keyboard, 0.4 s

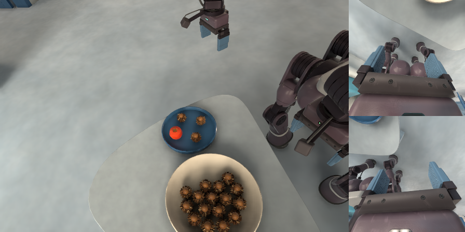R 78 453 688, 0 100 0, -47 0 88, 94. L 265 469 255, 0 100 0, -46 0 89, 94. Camera 1113, -11 78 61, 99 15 0

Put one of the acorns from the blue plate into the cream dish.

R> d2 f35 w2 L> d3 f36 w2
